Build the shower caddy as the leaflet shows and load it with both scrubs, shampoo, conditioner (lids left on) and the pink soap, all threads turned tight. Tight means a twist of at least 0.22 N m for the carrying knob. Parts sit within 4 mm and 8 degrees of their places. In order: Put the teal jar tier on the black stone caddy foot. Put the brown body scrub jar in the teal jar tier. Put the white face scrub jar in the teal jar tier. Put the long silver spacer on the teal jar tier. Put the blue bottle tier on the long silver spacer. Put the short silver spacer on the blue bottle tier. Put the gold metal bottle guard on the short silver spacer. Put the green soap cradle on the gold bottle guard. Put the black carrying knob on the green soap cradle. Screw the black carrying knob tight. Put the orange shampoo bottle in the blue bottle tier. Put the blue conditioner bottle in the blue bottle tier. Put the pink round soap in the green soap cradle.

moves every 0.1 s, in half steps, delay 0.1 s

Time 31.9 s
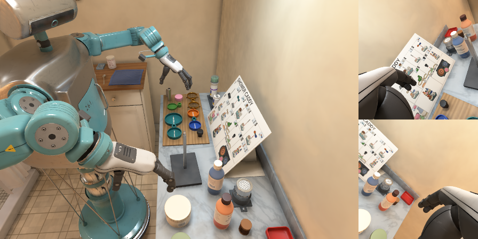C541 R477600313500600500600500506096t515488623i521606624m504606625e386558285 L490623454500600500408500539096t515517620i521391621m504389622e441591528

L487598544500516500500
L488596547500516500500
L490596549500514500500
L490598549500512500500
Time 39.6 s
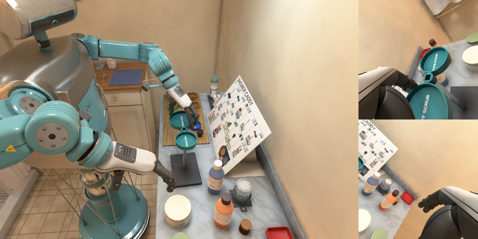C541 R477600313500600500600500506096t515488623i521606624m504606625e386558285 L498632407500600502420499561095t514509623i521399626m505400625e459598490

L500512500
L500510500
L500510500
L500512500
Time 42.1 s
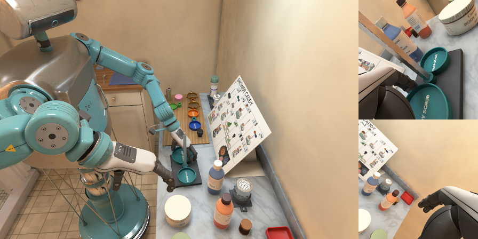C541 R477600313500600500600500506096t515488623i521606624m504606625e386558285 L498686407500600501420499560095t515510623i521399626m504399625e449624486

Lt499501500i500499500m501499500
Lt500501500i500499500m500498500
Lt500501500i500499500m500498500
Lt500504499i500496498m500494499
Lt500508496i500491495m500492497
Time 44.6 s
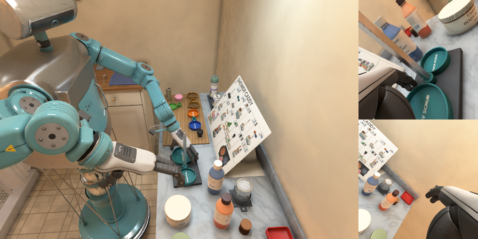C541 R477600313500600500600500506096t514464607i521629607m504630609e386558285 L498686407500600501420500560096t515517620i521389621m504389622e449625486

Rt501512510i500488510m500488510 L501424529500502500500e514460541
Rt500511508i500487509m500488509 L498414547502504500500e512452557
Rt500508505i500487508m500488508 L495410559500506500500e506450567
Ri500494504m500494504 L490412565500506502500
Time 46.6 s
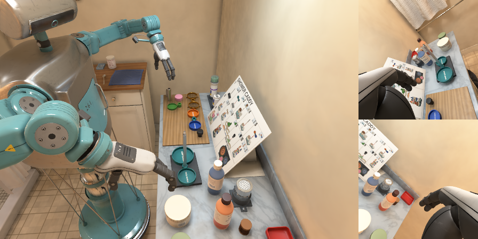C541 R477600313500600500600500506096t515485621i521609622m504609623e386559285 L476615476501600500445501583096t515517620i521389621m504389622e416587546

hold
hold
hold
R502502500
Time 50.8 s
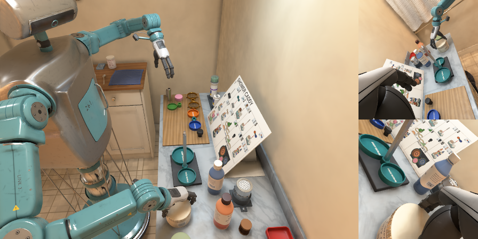C541 R493679341500600500586500551090t515494625i521599626m504600625e410623294 L476615476500600500445500584096t515517620i521389621m504389622e416587546

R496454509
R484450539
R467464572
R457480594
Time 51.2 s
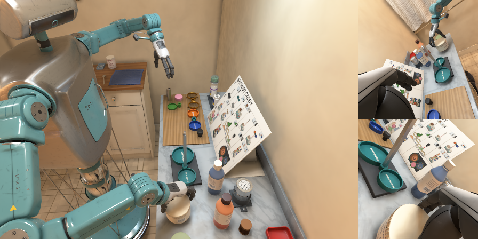C541 R492673344500600500586500550089t515496625i522598626m504599625e410621293 L476615476500600500445500584096t515517620i521389621m504389622e416587546

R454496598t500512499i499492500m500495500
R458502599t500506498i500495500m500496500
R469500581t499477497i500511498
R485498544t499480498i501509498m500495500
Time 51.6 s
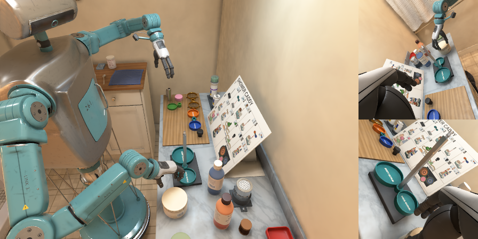C541 R482670366501600500586499550049t516522626i521583628m504588625e413632301 L476615476500600500445500584096t515517620i521389621m504389622e416587546

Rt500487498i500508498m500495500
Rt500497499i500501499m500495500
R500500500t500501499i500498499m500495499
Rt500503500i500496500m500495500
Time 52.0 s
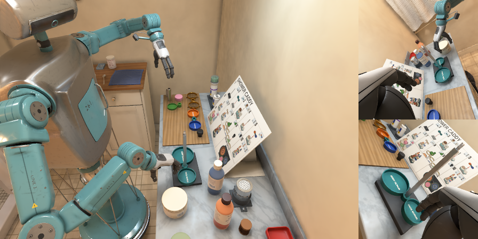C541 R481670369500600500586499550069t515504625i521593626m504583626e413633302 L476615476500600500445500584096t515517620i521389621m504389622e416587546

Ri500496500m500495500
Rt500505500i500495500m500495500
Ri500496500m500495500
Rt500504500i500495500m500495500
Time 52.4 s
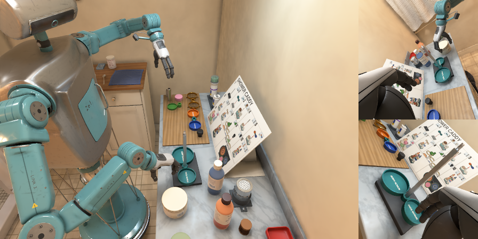C541 R481670370500600500586499550061t515507625i521588625m504577625e413633302 L476615476500600500445500584096t515517620i521389621m504389622e416587546

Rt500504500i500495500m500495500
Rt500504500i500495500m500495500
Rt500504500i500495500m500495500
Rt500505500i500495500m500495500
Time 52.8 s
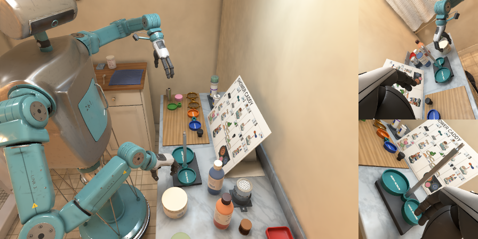C541 R481670370500600500586499550050t515512625i521581625m504570625e413633302 L476615476500600500445500584096t515517620i521389621m504389622e416587546

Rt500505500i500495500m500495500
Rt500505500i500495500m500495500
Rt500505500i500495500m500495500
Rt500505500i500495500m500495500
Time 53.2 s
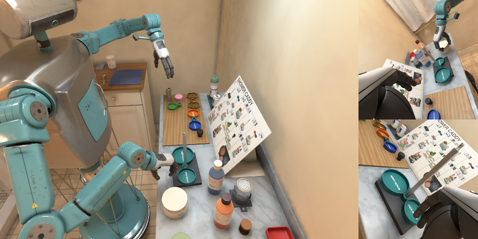C541 R481670370500600500586499550038t515517625i521575625m504564625e413633302 L476615476500600500445500584096t515517620i521389621m504389622e416587546

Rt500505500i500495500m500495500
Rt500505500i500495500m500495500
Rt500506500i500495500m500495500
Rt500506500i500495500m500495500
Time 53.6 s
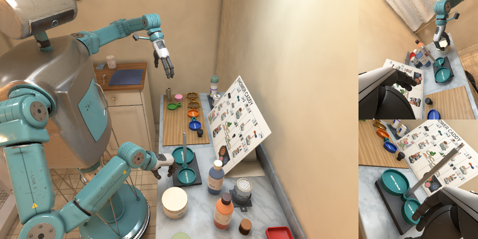C541 R481670370500600500586499550026t515523625i521569625m504558625e413633302 L476615476500600500445500584096t515517620i521389621m504389622e416587546

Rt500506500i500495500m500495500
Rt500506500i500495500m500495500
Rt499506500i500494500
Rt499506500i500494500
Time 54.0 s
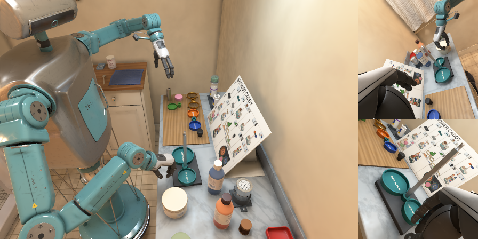C541 R481670370500600500586499550013t516530625i521563626m504552626e413633302 L476615476500600500445500584096t515517620i521389621m504389622e416587546

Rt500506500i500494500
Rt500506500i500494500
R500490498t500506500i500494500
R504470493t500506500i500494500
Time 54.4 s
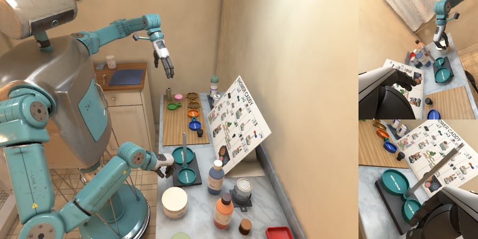C541 R481670370500600500586499550001t515537625i521556626m504550625e413633302 L476615476500600500445500584096t515517620i521389621m504389622e416587546

R514456477t501509497i500493498m500498499
R528462447t502516493i499489495m500495497
R538482423t501511496i499494497m500499499
R539508413t500485502i501518503m499522504
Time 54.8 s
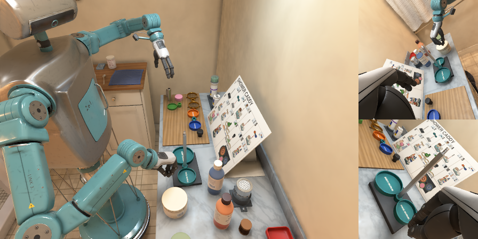C541 R484663364500600500586499551000t515543624i521551625m504549625e415628299 L476615476500600500445500584096t515517620i521389621m504389622e416587546

R529528427t500454501i502543502m498546503
R516542454t500446499i501554497m500555498
R507540481t500456495i499539494m501539495
R501524494i499520494
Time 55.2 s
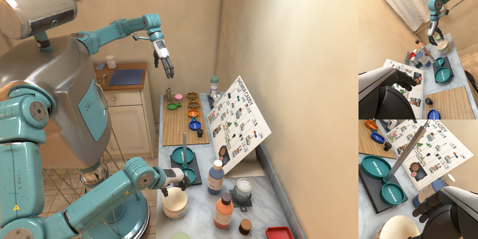C541 R490667350500600501586500551068t515507626i522590628m503590628e412622294 L476615476500600500445500584096t515517620i521389621m504389622e416587546

Rm501507498
hold
hold
R500520500498502501500
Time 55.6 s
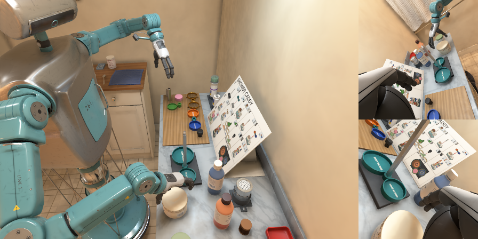C541 R490670349500600501586499551096t515485621i521609622m504610624e411623294 L476615476500600500445500584096t515517620i521389621m504389622e416587546

R501540502t500502502i500497502m500496502
R501546502i500498501m500498500
R500536502t500511503i499493503m500495501
R500520500t500504502i500498501m500499501
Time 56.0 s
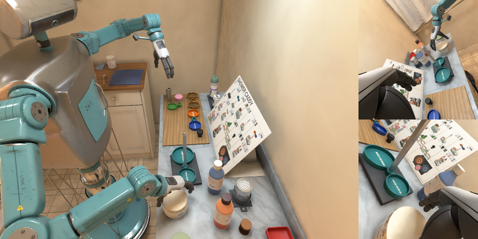C541 R490677349500600500587501550096t515485622i521608623m504608625e411626296 L476615476500600500445500584096t515517620i521389621m504389622e416587546

Ri500498501m500498501
Rt501498500
Rt500501501i500498501m500497500
R500500500t500501500i500495501m500495500
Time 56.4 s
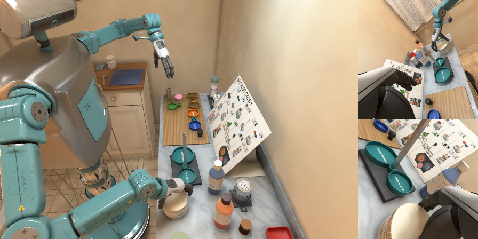C541 R490679349500600499587501550096t515490624i521605625m504605625e410627297 L476615476500600500445500584096t515517620i521389621m504389622e416587546

Rt500499500i500495501
Ri500495500m500495500
Rt500499500i500501500m500495500
Rm500495500
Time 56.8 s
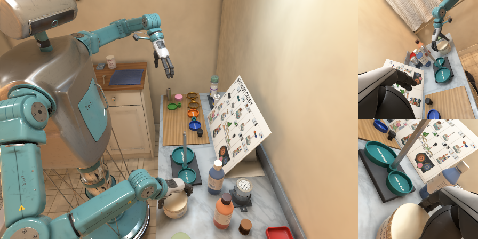C541 R490679349500600499587500550096t515489623i521600625m504599625e410627297 L476615476500600500445500584096t515517620i521389621m504389622e416587546

Rt500499500m499500500
Rt500507502i500492501m500498500
Rt500517504i500486502m500494500
Rt500524504i499483502m500491500
Rm500491500
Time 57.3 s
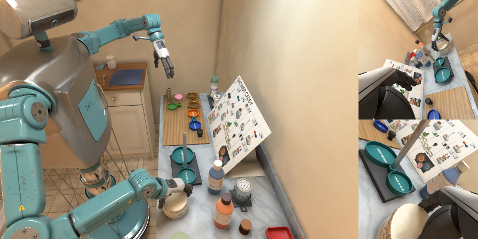C541 R490679349500600499587501550092t515491624i521597626m504598625e410627297 L476615476500600500445500584096t515517620i521389621m504389622e416587546

Rt500524504i499483501m500489500
hold
hold
hold
R500476500
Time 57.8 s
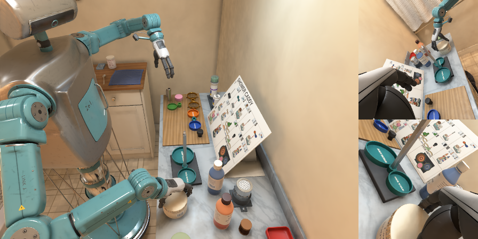C541 R490679349500600499587501550091t516491624i521596626m504597625e410627297 L476615476500600500445500584096t515517620i521389621m504389622e416587546

R496452507
R484446539
R465464574t500517500i500489499m500494499
R457486596t500510499i500493499m500496500
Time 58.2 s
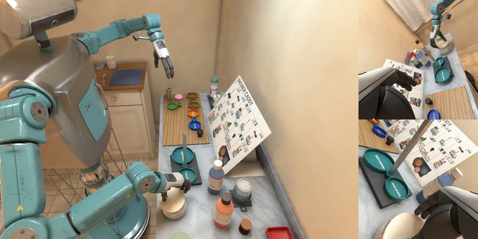C541 R489672352500600499587500550059t515512628i521582627m504587625e411626296 L476615476500600500445500584096t515517620i521389621m504389622e416587546

R458498599t500481496i501504499m500499500
R473502565t500478497i500493499m500495500
Rt500483497m500495500
Rt500497498i500494499
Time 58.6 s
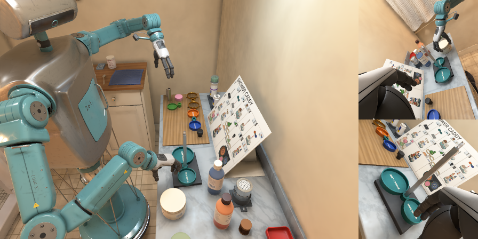C541 R481670370500600499587500550062t516505626i521579626m504584625e414634304 L476615476500600500445500584096t515517620i521389621m504389622e416587546

Rt500503499i500495500m500495500
Rt500506500i500496500m500495500
R500500500t500507500m500495500
Rt499507500i500495500m500495500
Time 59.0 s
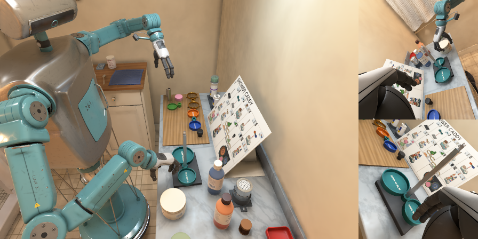C541 R481670370500600499587500550055t516503624i521569625m504577625e414634304 L476615476500600500445500584096t515517620i521389621m504389622e416587546

R500500500t499507500i500496500m500495500
Rt500507500i500495500m500495500
Rt500507500i500495500m500495500
Rt500506500i500495500m500495500
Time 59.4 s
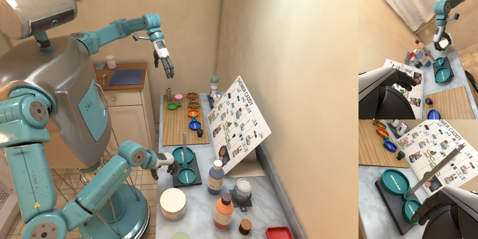C541 R481670370500600499587500550039t515513624i521564625m504570625e414634304 L476615476500600500445500584096t515517620i521389621m504389622e416587546

Rt500506500i500495500m500495500
Rt500506500i500495500m500495500
Rt500505500i500495500m500495500
Rt500505500i500495500m500495500
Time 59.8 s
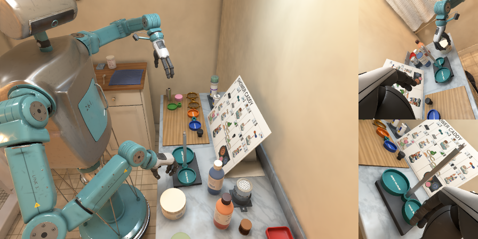C541 R481670370500600499587500550028t515519624i521558625m504565625e414634304 L476615476500600500445500584096t515517620i521389621m504389622e416587546

Rt500505500i500494500m500495500
Rt500505500m500495500
Rt500505500m500495500
Rt500506500m500495500
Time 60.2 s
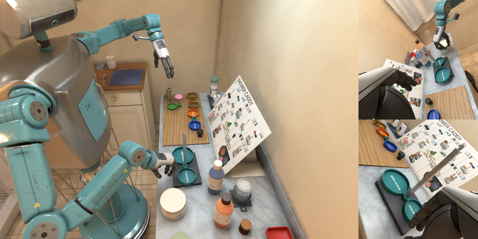C541 R481670370500600499587500550016t515525624i521552626m504559625e414634304 L476615476500600500445500584096t515517620i521389621m504389622e416587546

Rt500506500m500495500
Rt500506500m500495500
Rt500505500
Rt500505500
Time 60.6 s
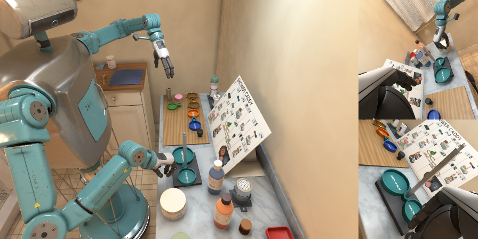C541 R481670370500600499587500550004t516532624i521551626m504552625e414634304 L476615476500600500445500584096t515517620i521389621m504389622e416587546

R500488498t500505500
R504466493t499505500
R514454470t499505500
R526462439t500505500
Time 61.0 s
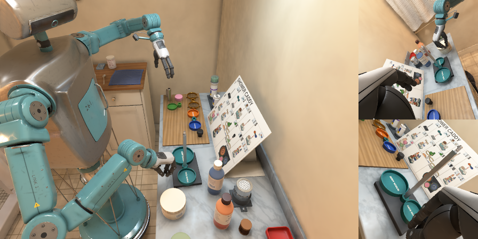C541 R481667370500600499587500550000t515537624i521551626m504551625e415633303 L476615476500600500445500584096t515517620i521389621m504389622e416587546

R532486415t500496500i500508500m500508500
R530510407t500490500i500513500m500514500
R522530423t500484500i500517500m500516500
R514542454t500482500i500519500m500515500
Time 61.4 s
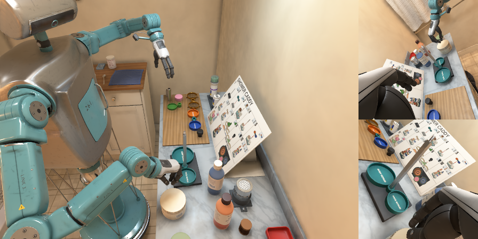C541 R487663354500600500587501550007t515536625i521557626m504557625e412624295 L476615476500600500445500584096t515517620i521389621m504389622e416587546

R505540481t500481500i500519500m500517500
Rt500481500i500518500m500518501
Rt500481500i500518500m500520500
R500500500t500482500i500517500m500520500
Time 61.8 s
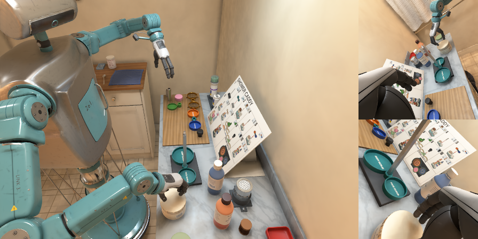C541 R489670348500600500587500550057t515511625i521583626m504581626e410623293 L476615476500600500445500584096t515517620i521389621m504389622e416587546

Rt500483499i500516499m500519499
Rt500483496i500517496m500518498
Rt500488496m500513498
hold
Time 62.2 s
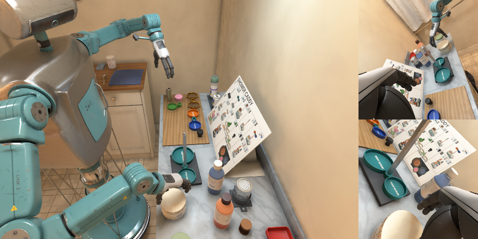C541 R489670348500600499587500550096t515489623i521605624m504606625e410623293 L476615476500600500445500584096t515517620i521389621m504389622e416587546

hold
R500516500
R500538500502498499500
R500548500
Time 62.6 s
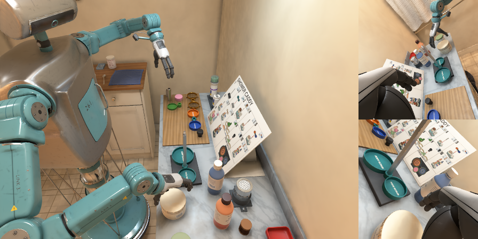C541 R489672348500600500587500550096t515485621i521609622m504610624e409624294 L476615476500600500445500584096t515517620i521389621m504389622e416587546

R502542500
R500528500
hold
R500502500
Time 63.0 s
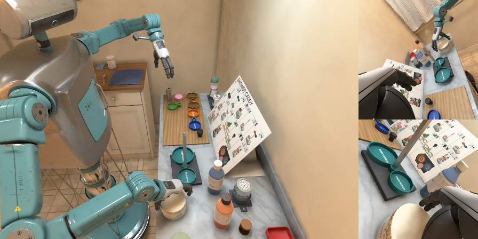C541 R489680348500600501586499551096t515484621i521609622m504610624e408626296 L476615476500600500445500584096t515517620i521389621m504389622e416587546

Rm500498501
Rt500504502i500497502m500494501
Rm500494501
Ri500495502m500495501
Rt501503502i500495502m500495501
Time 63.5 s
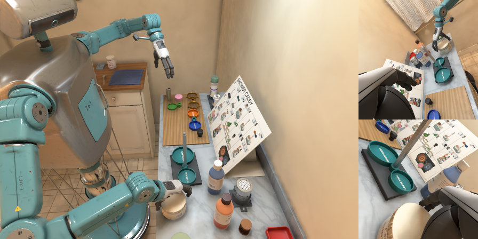C541 R489680348500600501586499551096t515487622i521608623m504605625e408627296 L476615476500600500445500584096t515517620i521389621m504389622e416587546

Rm500494500
Rt500503501i500498501m500495500
Rt500503501i500495501m500495500
Rt500498499i500501500m500499500
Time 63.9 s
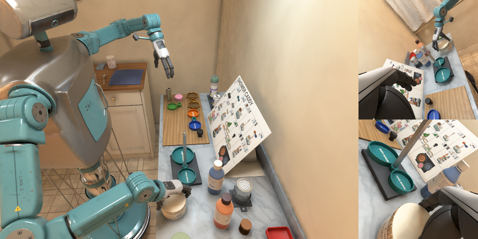C541 R489680348500600501586499551095t515490624i521601626m504599625e408627296 L476615476500600500445500584096t515517620i521389621m504389622e416587546

Rt500510502i500493501m500494500
Rt500526504i500485503m500489500
Rt501539503i499474503m500484500
Rt501538502m501484499
Rt501539502i499475501m501482499
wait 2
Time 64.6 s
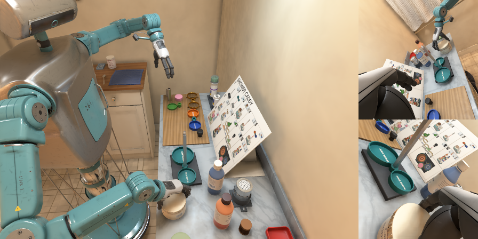C541 R489680348500600500586500551089t516493625i521597626m504597625e408627296 L476615476500600500445500584096t515517620i521389621m504389622e416587546

R500500498t500540501i499478501
R500498498
R500494498
R500490500
R500486502
R500484502
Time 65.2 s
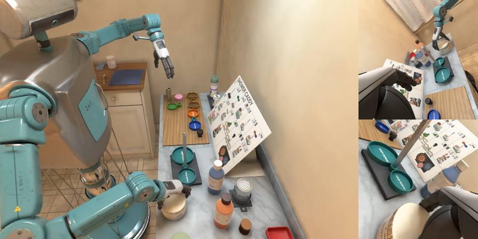C541 R489679348500600500586500550089t516494625i522597626m504597625e408626295 L476615476500600500445500584096t515517620i521389621m504389622e416587546

R500488500
R500492500
hold
hold
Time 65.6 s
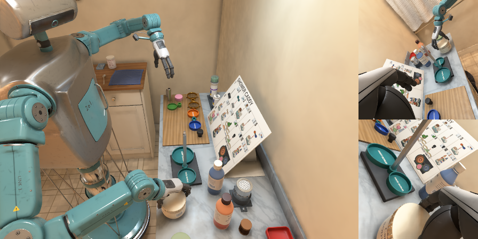C541 R489677348500600500586499550089t516494625i522597626m504597625e408625295 L476615476500600500445500584096t515517620i521389621m504389622e416587546

hold
R500486500
R500476500
R500464502500502500500t500538502i498476502
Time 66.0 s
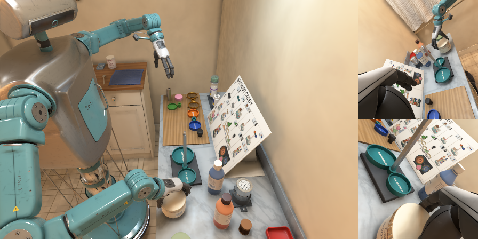C541 R489676348500600501586499551089t516494625i522597626m504597625e409625295 L476615476500600500445500584096t515517620i521389621m504389622e416587546

R499462506
R497468514500504500500
R492480525500506500500
R486492540500506500500
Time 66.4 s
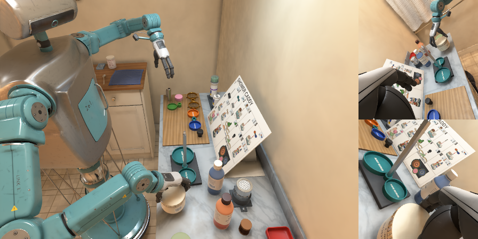C541 R488669350500600500587499549089t516493625i521597626m504597625e410623294 L476615476500600500445500584096t515517620i521389621m504389622e416587546

R482496553500506500500
R477498564500506500500
R475498574500506500500
R474500578500506500500
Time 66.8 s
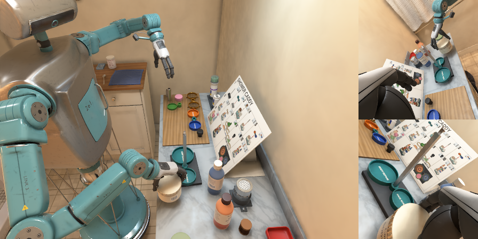C541 R484669361500600500590500544089t516493625i521597626m503597625e411629298 L476615476500600500445500584096t515517620i521389621m504389622e416587546

R475502580500506500500
R475500580500506500500
R477496583500506500500
R481490582500508500500
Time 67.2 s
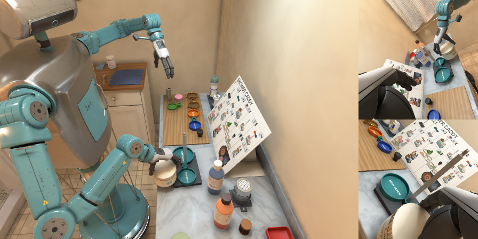C541 R479669380500600500592500540089t516493625i521597626m503597625e416642313 L476615476500600500445500584096t515517620i521389621m504389622e416587546

R485484583500508500500
R489478582498510500500
R498474580498510500500
R512476573500512500500
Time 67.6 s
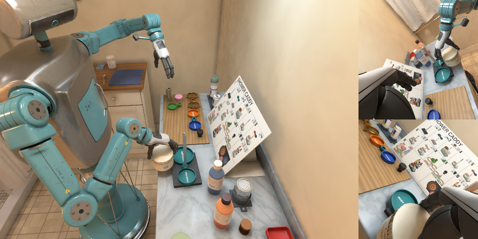C541 R476666395501600499594500534089t516493625i521597626m503597625e421647326 L476615476500600500445500584096t515517620i521389621m504389622e416587546

R524480566500512500500
R541488552500512500500
R553494536500512500500
R562498518500514500500t499538502m502482499
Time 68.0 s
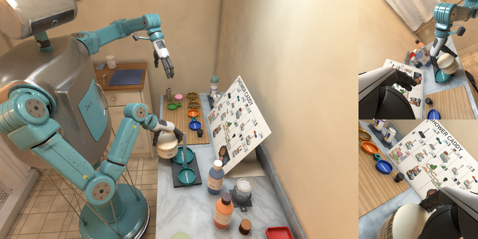C541 R483663408500600499597500525089t516493625i521597626m503597625e429649342 L476615476500600500445500584096t515517620i521389621m504389622e416587546

R564498506500512500500e539478518
R556498498500510500500e541472500
R545498493500510500500e532478496
R529506493500508500500e513490499
